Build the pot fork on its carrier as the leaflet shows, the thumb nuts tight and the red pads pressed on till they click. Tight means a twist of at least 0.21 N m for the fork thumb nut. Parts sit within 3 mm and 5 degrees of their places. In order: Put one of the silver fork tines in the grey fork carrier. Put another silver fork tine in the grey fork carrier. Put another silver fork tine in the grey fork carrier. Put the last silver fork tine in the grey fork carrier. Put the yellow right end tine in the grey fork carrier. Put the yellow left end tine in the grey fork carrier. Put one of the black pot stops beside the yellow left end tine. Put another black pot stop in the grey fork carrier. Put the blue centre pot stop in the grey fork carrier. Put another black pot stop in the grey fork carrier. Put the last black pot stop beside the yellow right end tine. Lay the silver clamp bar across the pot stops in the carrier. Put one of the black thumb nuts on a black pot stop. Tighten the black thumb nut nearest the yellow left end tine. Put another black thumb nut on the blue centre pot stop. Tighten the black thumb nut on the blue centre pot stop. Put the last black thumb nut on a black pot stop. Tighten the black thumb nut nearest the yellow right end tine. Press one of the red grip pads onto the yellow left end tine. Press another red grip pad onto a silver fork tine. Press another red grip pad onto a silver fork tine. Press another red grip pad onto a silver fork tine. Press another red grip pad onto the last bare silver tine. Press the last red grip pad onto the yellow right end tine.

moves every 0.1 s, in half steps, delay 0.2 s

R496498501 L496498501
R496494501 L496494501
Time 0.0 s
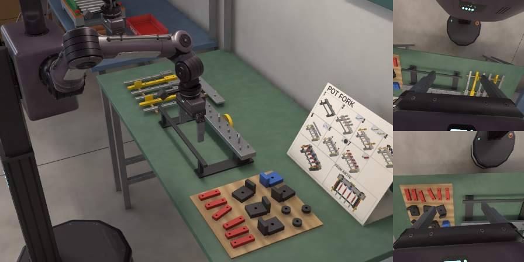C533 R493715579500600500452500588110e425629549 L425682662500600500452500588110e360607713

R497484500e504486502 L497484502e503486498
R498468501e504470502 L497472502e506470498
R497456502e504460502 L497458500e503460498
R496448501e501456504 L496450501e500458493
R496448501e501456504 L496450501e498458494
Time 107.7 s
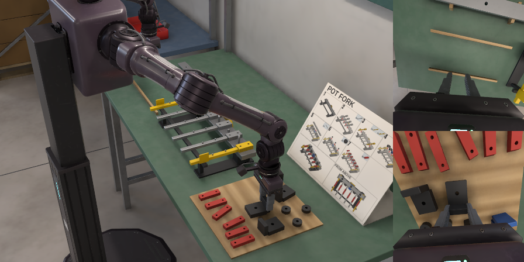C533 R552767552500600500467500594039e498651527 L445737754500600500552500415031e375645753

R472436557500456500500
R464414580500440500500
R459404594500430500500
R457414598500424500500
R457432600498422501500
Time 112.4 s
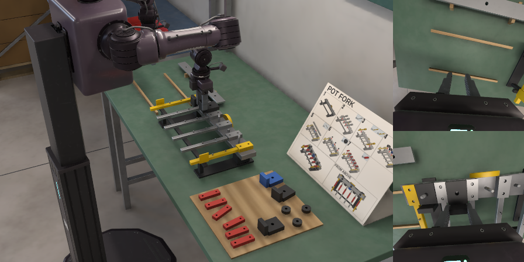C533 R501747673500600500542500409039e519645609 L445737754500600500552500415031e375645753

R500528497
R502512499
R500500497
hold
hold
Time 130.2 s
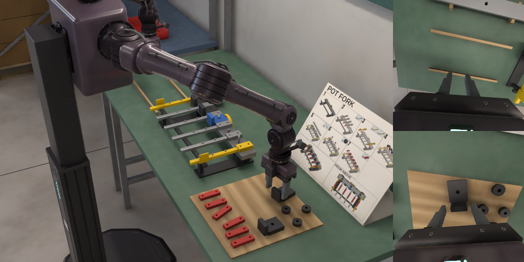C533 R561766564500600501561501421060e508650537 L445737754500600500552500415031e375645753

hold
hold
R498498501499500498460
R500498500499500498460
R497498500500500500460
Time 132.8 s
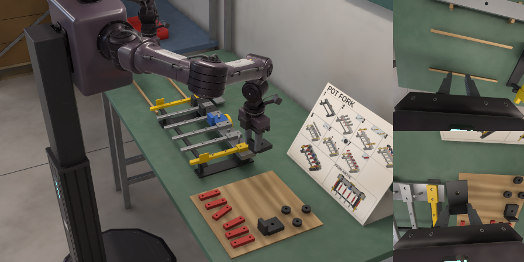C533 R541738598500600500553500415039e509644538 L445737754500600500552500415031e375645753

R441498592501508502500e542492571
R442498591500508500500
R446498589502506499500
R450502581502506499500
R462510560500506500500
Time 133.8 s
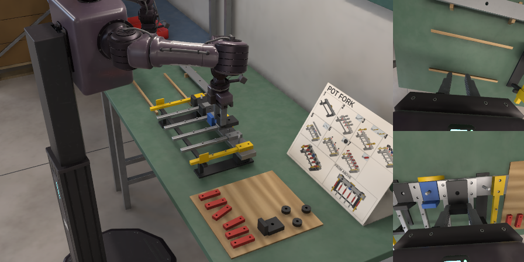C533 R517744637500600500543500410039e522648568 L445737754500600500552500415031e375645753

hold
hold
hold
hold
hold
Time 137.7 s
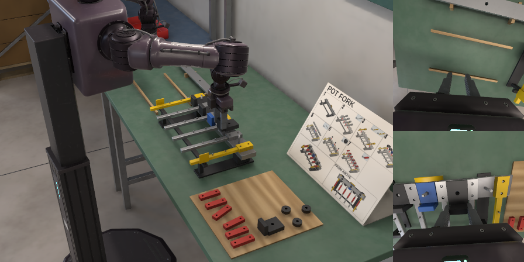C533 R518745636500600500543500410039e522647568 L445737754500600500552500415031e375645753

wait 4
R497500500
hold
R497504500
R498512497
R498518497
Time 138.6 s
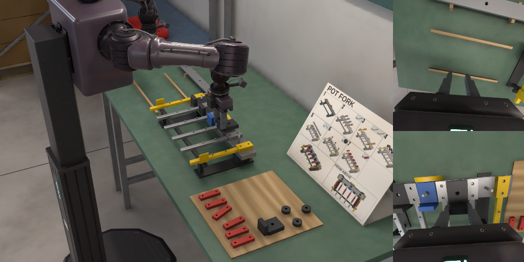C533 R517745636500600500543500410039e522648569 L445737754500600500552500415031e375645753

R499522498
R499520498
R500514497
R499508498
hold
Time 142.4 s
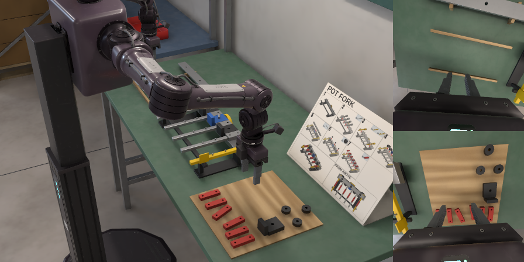C533 R540743551500600500544500410060e481649515 L445737754500600500552500415031e375645753

R522520408
R520536422
R515550445
R508556470
R501544487
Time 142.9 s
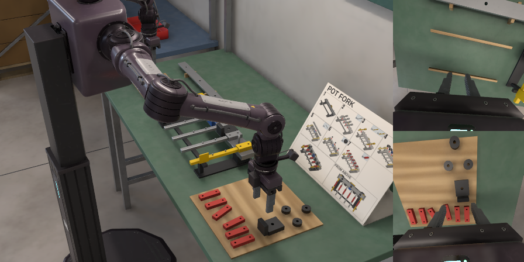C533 R547751528500600500544501410060e482648515 L445737754500600500552500415031e375645753

R498526497
R496510501
R497502502
hold
hold
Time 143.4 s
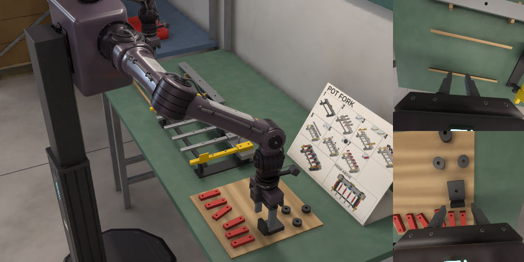C533 R547758526500600500544500410060e485648517 L445737754500600500552500415031e375645753

hold
hold
hold
R497496502
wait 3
R496498501500498500500
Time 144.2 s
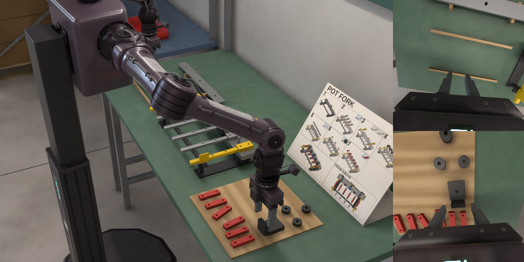C533 R547758527500600500544500410060e485648517 L445737754500600500552500415031e375645753

R494500502
R491506501500498500500
R490514500
R494528499500498500500
R497540500
R498534501
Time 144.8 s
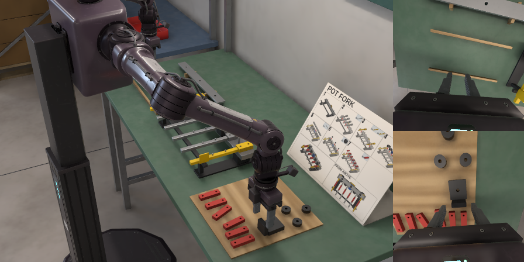C533 R546760527500600500546500411060e486649518 L445737754500600500552500415031e375645753

R498520501
hold
hold
R497496500499500498460
R498498501499500498460
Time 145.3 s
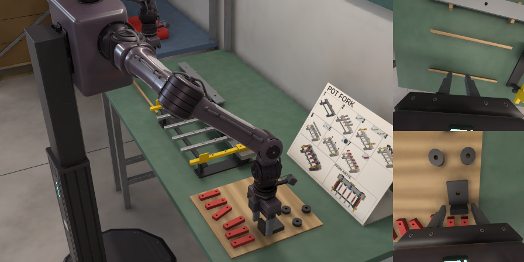C533 R546767527500600500546500411060e489649520 L445737754500600500552500415031e375645753

R498498501500500500460
hold
R497498500500500500460
R498498501500500500490
R497498500500500500490
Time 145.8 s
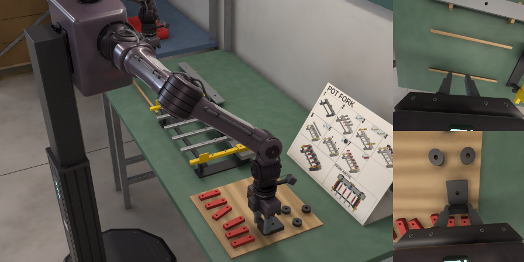C533 R546767527500600500546500411039e489649519 L445737754500600500552500415031e375645753

R497498500502500499490
hold
R498498501500500500500
hold
hold
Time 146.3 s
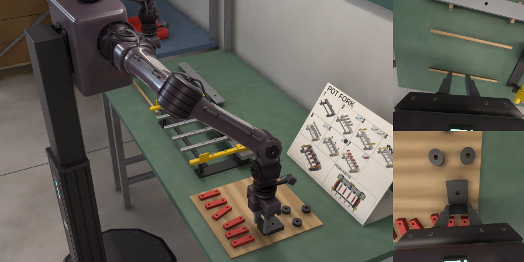C533 R546767527500600500546500411039e489649519 L445737754500600500552500415031e375645753

hold
R496492505
R495484514
R490460537
R483436562
R479414584500502500500
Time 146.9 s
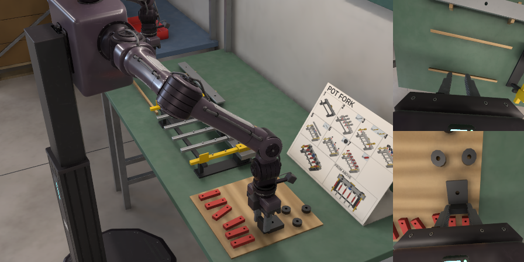C533 R546765529500600500546500411039e486649518 L445737754500600500552500415031e375645753

R475404599
R475414605
R476432606
R474458608
R474480608500502500500
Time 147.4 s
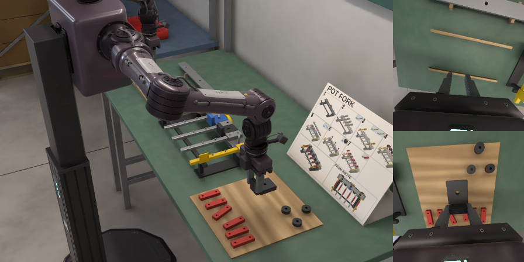C533 R540742554501600500545500411039e483648516 L445737754500600500552500415031e375645753

R475494605
R475498605
R475498605501502502500
R473498606e569494558
R475498605e569492568
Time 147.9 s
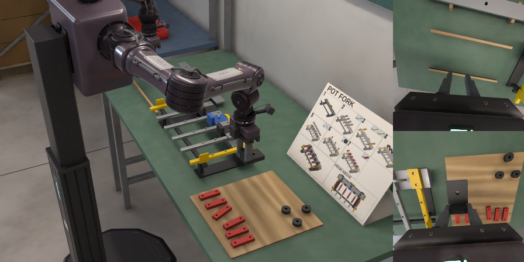C533 R533738584500600499544499410039e498647526 L445737754500600500552500415031e375645753

R476498604e567494575
R477498595e557498575
R481498583502502499500e546500570
R485504558
R489508533
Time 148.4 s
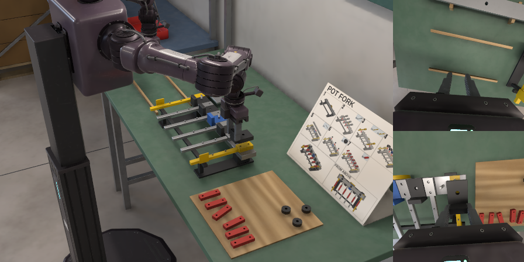C533 R527738612500600499543499410039e514646545 L445737754500600500552500415031e375645753

R494508512
R498504501
hold
hold
hold
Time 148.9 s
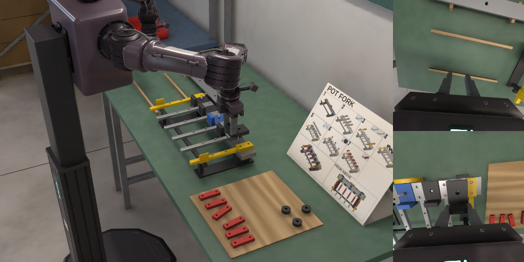C533 R526740618500600500543500410039e516647550 L445737754500600500552500415031e375645753

hold
hold
R499500496
hold
R499500496
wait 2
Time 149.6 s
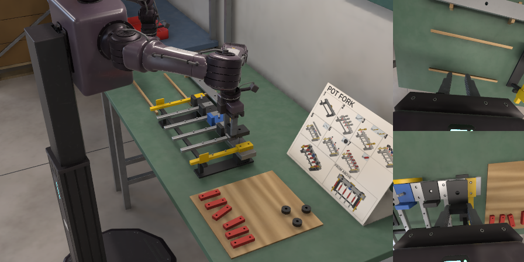C533 R526740618500600500543500410039e516647549 L445737754500600500552500415031e375645753

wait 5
R497500500
R497504500500498500500
R496512498
R498520497
R499528498500500500500
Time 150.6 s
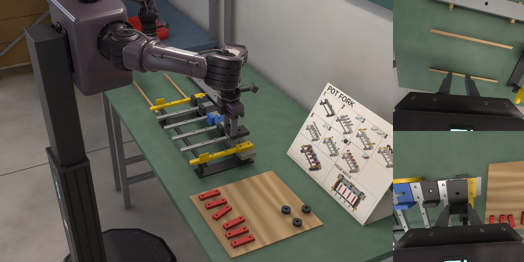C533 R526742618500600500544500410039e516648550 L445737754500600500552500415031e375645753

R499532498
R499530498
R499524498
R499518498
R499508498
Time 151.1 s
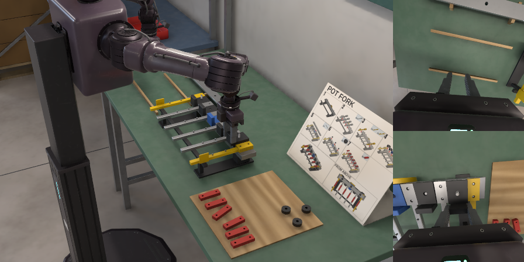C533 R526750618500600500544500410039e517651551 L445737754500600500552500415031e375645753

hold
hold
hold
R499500498500500500514
hold
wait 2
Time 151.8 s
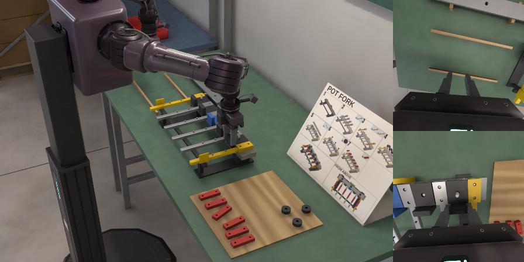C533 R526751618500600500544500410045e517651552 L445737754500600500552500415031e375645753

hold
hold
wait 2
R499492498 L504498499500496500500
R499480496 L514498499500488500529
R503460488 L536498499500472500500
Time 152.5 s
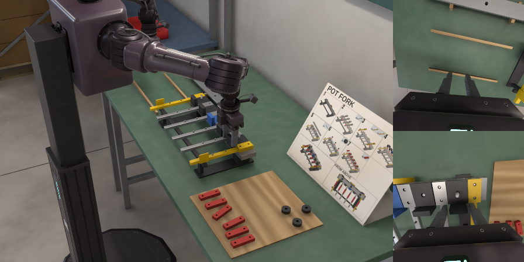C533 R526751618500600500544500410053e517651551 L445737754500600500553500415031e375645753

R510444476501500502500 L560498501502454499500
R520444453 L583498502502438499500
R531456431 L599500500500426500500
R536476417 L606500500500420500500
R538492416 L606502503500420500500
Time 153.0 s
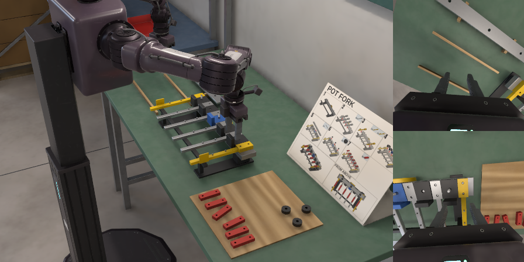C533 R530738609500600500544500410053e511647541 L464737755500600500586500449056e394645755

R531498431 L604514504502420499500
R519498452 L602532505502420499500e617506464
R508498474 L592554505500428500500
R503498490 L579568507502440499500
L551574503502458499500
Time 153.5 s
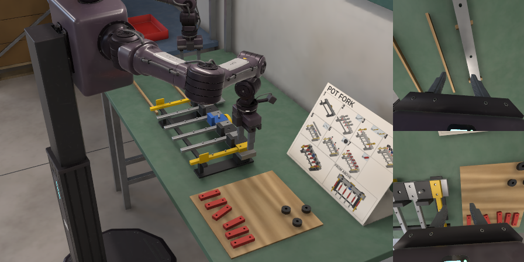C533 R538737592499600501544501410053e503647531 L493744756500600499598500522060e424649747

L527566503502476499500
L507544503
L497524502
L494510502
L496502501
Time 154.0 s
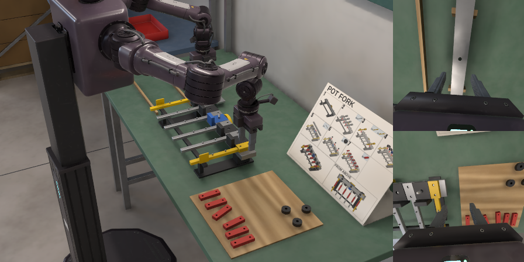C533 R538737592499600500544501410053e503647531 L502760757500600500591500542060e436659739

hold
hold
hold
hold
hold
hold
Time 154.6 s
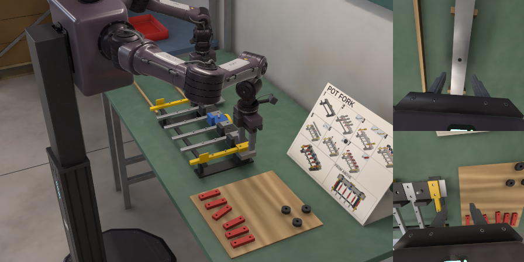C533 R538737592499600500544501410053e503647531 L502760757500600500591500542060e436659739

R496498501 L494498499
hold
R497498502
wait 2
L496504501
L497514500
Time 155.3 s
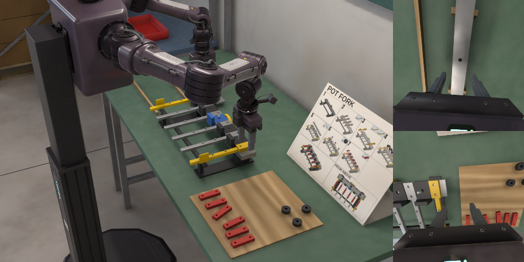C533 R538737593499600500544501410053e503647531 L501760757500600500591500542060e436659739

L497528500500498500500
L497536500
R497498500 L497530500
L497518500
L497506500
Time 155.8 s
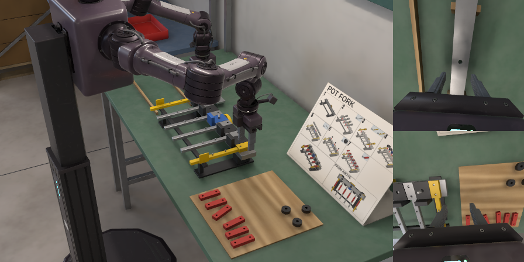C533 R538737593499600500544501410053e503647531 L502767757500600500590500543060e438664736

hold
hold
L496498501499500498460
L496498501499500498460
L494500499500500500460
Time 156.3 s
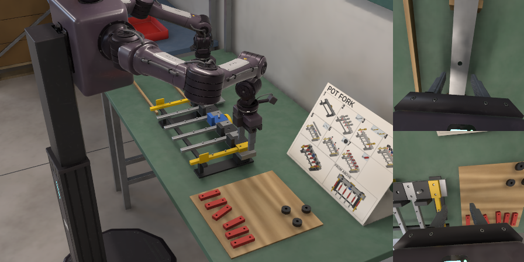C533 R538737593499600500544501410053e503647531 L502768757500600500590500543060e438664736

L496500498500500500460
L496498498500500500460
hold
hold
hold
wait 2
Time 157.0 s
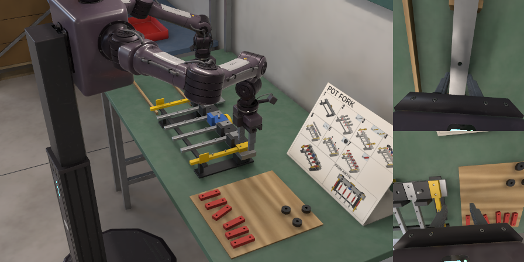C533 R538737593499600500544500410053e503647531 L502768757500600500590500543040e438665736

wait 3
L496498498
hold
hold
L497492492
L500482483
L503456463
L505430439
L511412416
L515408401e508452501
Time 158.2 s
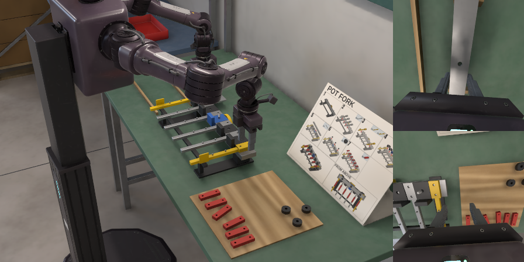C533 R538737593499600500544500410053e503647531 L503760749500600500590500543040e435660739

L516422392e526446488
L516444392e540450476
L516470392e547460466
L514486393e546480462
L515494395e546500457
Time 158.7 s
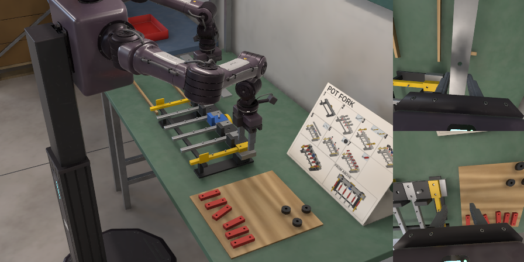C533 R538737592499600500544501410053e503646531 L508743720500600500590500543040e441647737

Re506496505 L515496395e548496450
Re508494504 L514496393e551492441
Re508498504 L514496393e549498438
L515498395e546506434
L515496395e543506430
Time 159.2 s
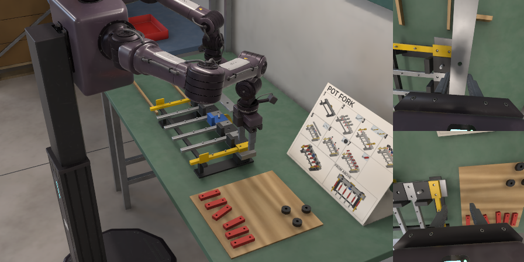C533 R538737592499600500544501410053e503646531 L514743687500600500590500543040e453646723

L514496396
L514496396e540494415
L515496401
L513496409
L507500431
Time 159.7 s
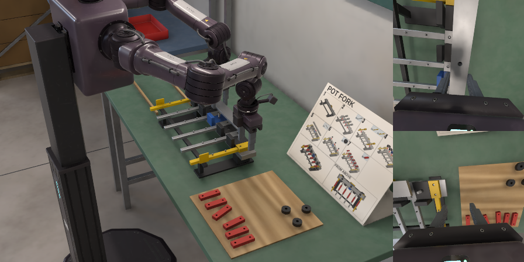C533 R538737593499600500544501410053e503646531 L519743661500600500590500543040e463646703

L503502456
L500504480502500499500
L498504494
hold
hold
